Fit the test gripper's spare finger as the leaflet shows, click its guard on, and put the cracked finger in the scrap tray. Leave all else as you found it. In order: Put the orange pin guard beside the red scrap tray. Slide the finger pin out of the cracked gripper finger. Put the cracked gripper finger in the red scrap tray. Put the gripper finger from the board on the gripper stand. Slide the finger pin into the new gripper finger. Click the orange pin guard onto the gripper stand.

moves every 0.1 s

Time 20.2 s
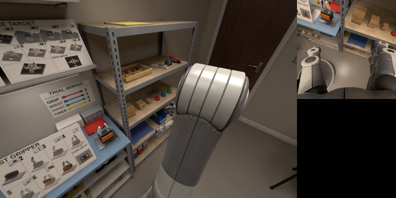C536 R526641387438568539550495587152t500408676i530590678m500590678r470590678e526531296

hold
B505500500
B518500500
B533500499
B545500499
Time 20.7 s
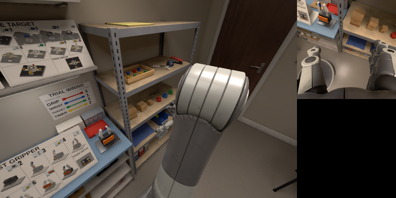C536 R526641387438568539550495587152t500408676i530590678m500590678r470590678e528531294

B550500499
B548500500
B538500500
B523500500
hold
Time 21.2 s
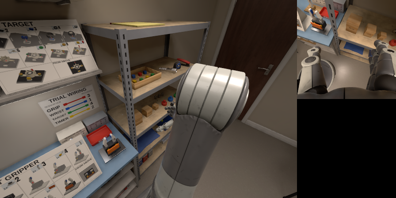C536 R526641387438568539550495587152t500408676i530590678m500590678r470590678e527531295

hold
hold
hold
hold
Ri500504498r500504498
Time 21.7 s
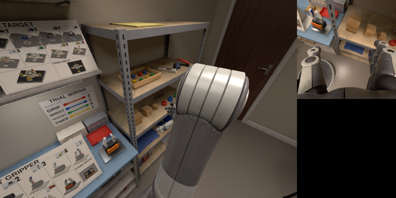C536 R526641387438568539550495587152t500408676i530590678m500590678r470590678e526531296

Ri500515493r500515493
Ri500524487r500524487
Ri500527483r500527483
Ri500521485r500521485
hold
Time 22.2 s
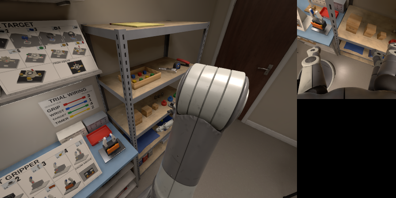C536 R526641387438568539550495587152t500407676i530622659m500590678r470622659e526531296

hold
Ri500501499r500501499
Rt500503500m500498500
R499499496500495497500t500511500m500489500
R496498492499487494500t500512500m500488500
R491495485499476489500t500510499m500490499
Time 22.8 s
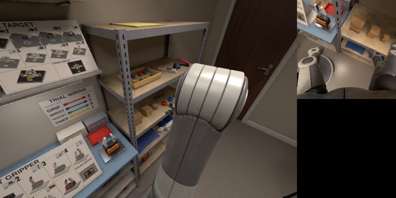C536 R524640384438573530537493593137t500418676i530625657m500579679r470625657e526531296

R488494479499467485500t500508499m500490499
R485493474499460481500t500507500m500489500
R483492472499455479500t500506500m500490500
R483493475502454479500t500507500m500495500
R485495480506454480500t500507500m500497500
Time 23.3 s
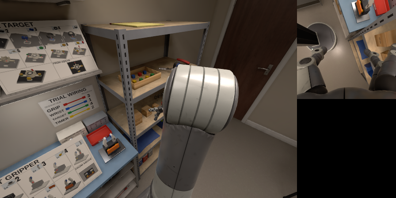C536 R517637369462592491457491590114t500428676i530625657m500566678r470625657e519529292

R486496483510454481500t500498500m500496500
R486497486513454483500t500507501i500497503m500480500r500497503
R481500488515454486500t500503499i500500499m500499500r500500499
R474503488516456488500t500505499i500500499m500505500r500500499
R461507490514464491500
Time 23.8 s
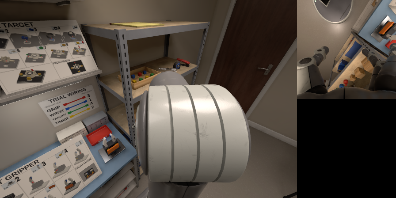C536 R506638363496600501403496523105t500433676i530623657m500562678r470623657e509528274

R449511493512473496500e489502475
R442515496510477499500i500501500r500501500
R442516496510479501500i500500501r500500501
R442517497510478503500i500500501r500500501
R443517498510477504500
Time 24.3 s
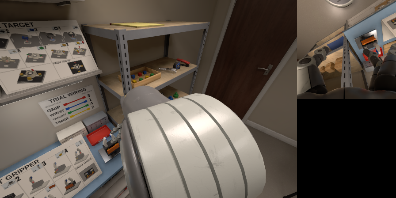C536 R471647361492598520404497472107t500434676i530624657m500564678r470624657e506528268

R443519501511476505500
R443519502511476506500i500501499r500501499
R447518502510477506500
R453517503509479506500
R465513503507484505500
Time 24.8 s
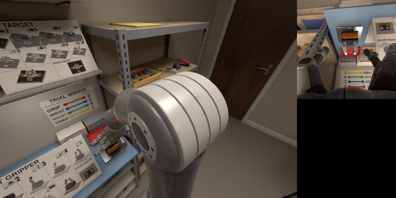C536 R446656362475592529422499437107t500434676i530623658m500564678r470623658e507528279

R478508502504490504500
R488503501502495503500
R496501501
hold
hold
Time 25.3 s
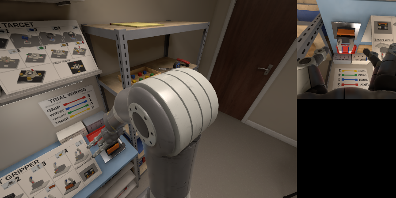C536 R441657362471591530427498432107t500434676i530623658m500564678r470623658e506528284

Ri500500499r500500499
Ri500492507r500492507
Ri500485512r500485512
hold
Ri500493505r500493505
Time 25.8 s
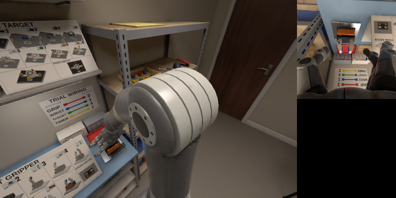C536 R441657363470591530427498432107t500434676i530608670m500564678r470608670e506528284

hold
Ri500499500r500499500
Ri500499500r500499500
Ri500497502r500497501
Ri500492504r500492504
Ri500493503r500491505
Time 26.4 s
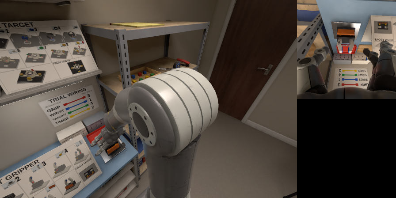C536 R441657363470591530426498432107t500434676i530603673m500564678r470603673e506528284

Ri500497501r500491504
Ri500495502r500494502
R500505500i500494502e500505500
R500512500e500513500
R500519500i500498501e500519501
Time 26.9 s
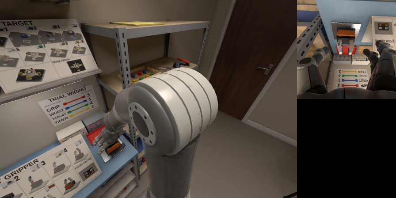C536 R441658363470591530426498432106t500435675i530593677m500564678r470593677e506528284

R500524500e500521504
R500525500e500521505
R500522500e500520502
R500520500e500520500
R500519500e500520499
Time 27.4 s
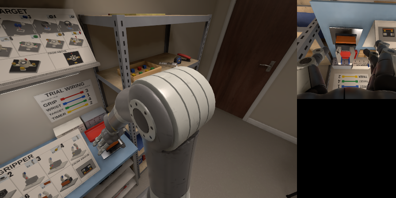C536 R441659363470591530426498432107t500434675i530593677m500564678r470593677e506528286

R500516500e500520496
R500509500e500515493
hold
hold
hold
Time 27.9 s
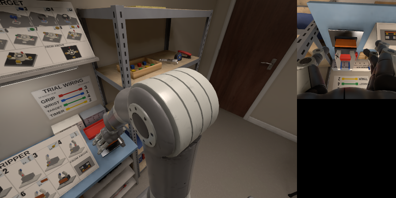C536 R441657363470591530426498432107t500434675i530593677m500564678r470593677e506528284

hold
R500502500
R498507503
R495514507
R493521509
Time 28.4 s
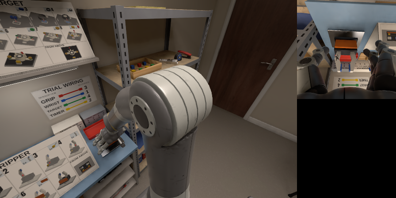C536 R440660364471591530426498432107t500434675i530593677m500564678r470593677e506529289

R492525510
R493522507
R495516505
R497507503
R499502501
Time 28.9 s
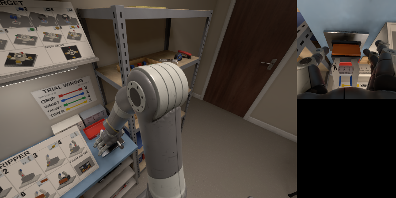C536 R437670368471591529426498432107t500434675i530593677m500564678r470593677e503532302

hold
hold
Rt500509500m500489500
R500500500500500499500t500521500m500481500
Rt500520500m500482500
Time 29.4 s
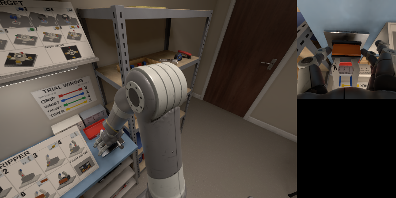C536 R437670368471591530427499432084t500445676i530593677m500553678r470593677e502532302

Rt500517499m500486500
Rt500518498m500482498
Rt500523498
Rt500528497
Rt500528497
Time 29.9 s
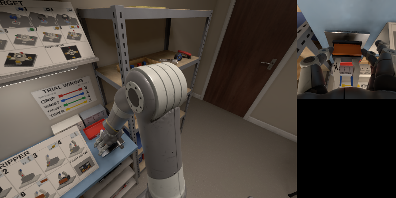C536 R437670368472591530426499432082t500450677i530593677m500555678r470593677e502532302

Rt500528496
Rt500528496
hold
hold
R497494498
R498487498
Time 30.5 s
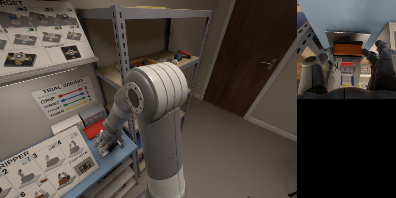C536 R438669368472591530426500432082t500452677i530593677m500557678r470593677e502531301

R498484498
R499486499
R500492500
R500498500
hold
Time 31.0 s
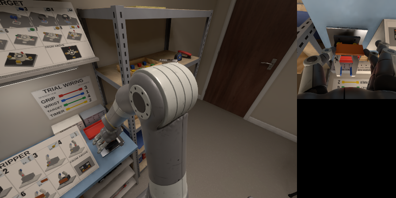C536 R438663368471591530426499432082t500457678i530593677m500562678r470593677e505530297

hold
R501490500
R502479500
R504464501
R504453504499499500500
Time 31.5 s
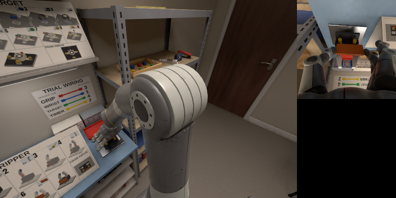C536 R438654368471591530426499432082t500457678i530593677m500562678r470593677e506529288

R498448513499498499500
R491450525499497498500
R482464539498496497500
R475480548497495497500
R473498551497496498500
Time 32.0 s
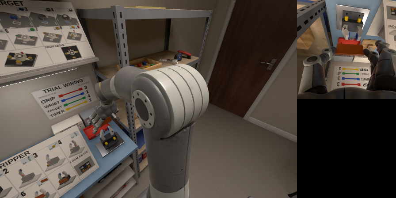C536 R432632384473593525431499427082t500457678i530593677m500562678r470593677e506530295

R475512548498496498500
R482529539499496498500
R489545531500496498500
R494555522500497499500
R498559515500497499500
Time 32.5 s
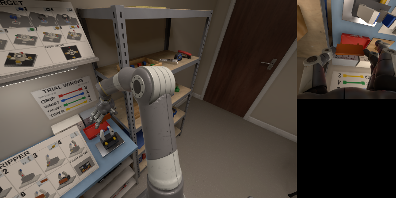C536 R423651404475595519437499423082t500457678i530593677m500562678r470593677e501542326

R501557511500497499500
R501553509500498500500
R502541507500499500500
R501527504500499500500
R500513501
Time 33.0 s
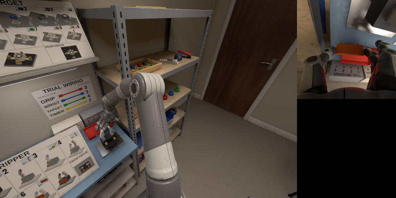C536 R423676409476596517440499420082t500457678i530593677m500562678r470593677e497553339

hold
hold
hold
R498504502500500499500
R496509504500499498500
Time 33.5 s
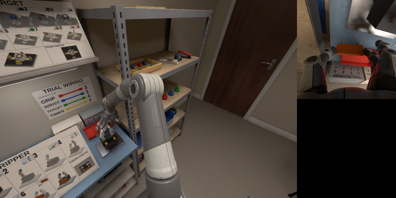C536 R423678409477596517440500420082t500457678i530593677m500562678r470593677e495555341

R495511504
R495508503500500499500
R497506501
R498504501
R499502501
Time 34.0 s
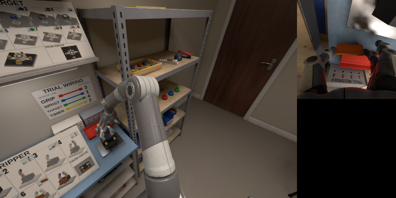C536 R421682410478596517440500420082t500457678i530593677m500562678r470593677e493557343

hold
hold
Rt500480497m500512500
Rt500483496m500515498
Rt500485496m500518497
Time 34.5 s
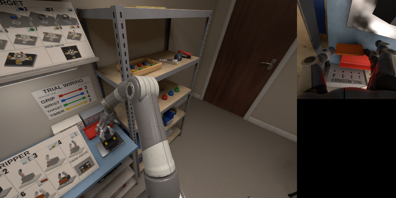C536 R421682411478596517440500420098t500448676i530593677m500569678r470593677e493557343

Rt500488497m500511499
Rt500496500m500501501
Rt500500501m500496502
Rt500503501
Rt500504501m500497501
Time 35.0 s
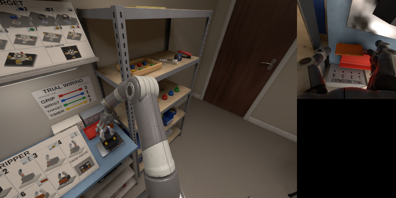C536 R421682411478596517440500420111t500441674i530593677m500576678r470593677e493557343

Rt500504500
hold
hold
R500494499t500486501i500531480m500495500r500531480
R501487498
R501478497i500524483m500495500
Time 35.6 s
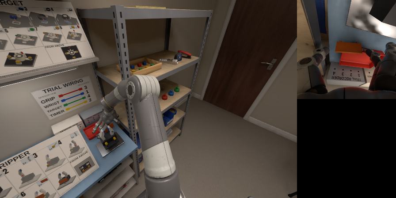C536 R421678410478596517440501420114t500433676i530620661m500571678r470620661e494555342

R502474496t500495501i500507494m500496501r500508494
R502478496499500500500t500509502i500497502m500480502r500498502
R501485498t500497500i500501499m500499500r500501499
R500493500t500497500m500500499r500501499
Rt500496499m500509499
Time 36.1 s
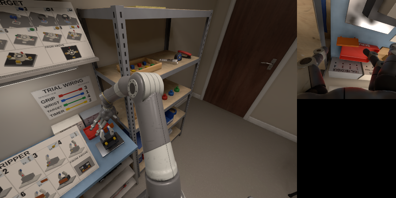C536 R422669409478596516440500420111t500430677i530624658m500564679r470624657e496551337

Rm500505499
hold
R500499499t500507500m500497500
R498491494t500514500m500489500
R497481489m500488500
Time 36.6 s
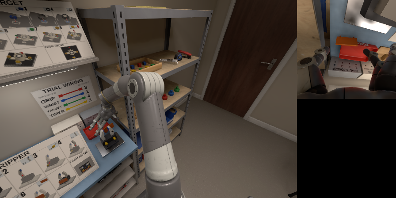C536 R421667407478596516440500420100t500438676i530624657m500561678r470624657e496550336

R496468480501501500500t500508500m500489500
R496458473501501501500m500488500
R506452468500502502500t500503500m500488500
R519455466500504503500t500506500m500488500
R529468465501505504500t500508500m500488500
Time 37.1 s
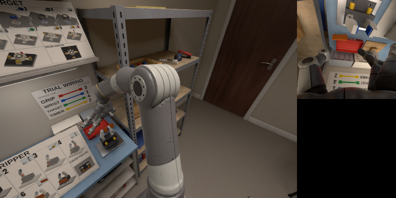C536 R425644391475595520437499423075t500445676i530624657m500544678r470624657e502537316

R533481463502506505500t500509500m500488500
R535498462502506505500t500511500m500488500
R536515461502507505500t500511500m500487500
R528533470501506504500t500512500m500489500
R517547483501503502500t500513500m500494500
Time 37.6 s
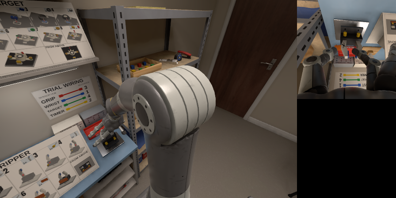C536 R442651373469591527428497430042t500460676i530624657m500526678r470624657e507528288

R509545494500502501500t500513500m500496500
R505531497
R503516498t500508497i500498502m500486495r500497502
R501506499t500505500i500501500m500499500r500501500
Rt500508498i500498502m500491497r500499501
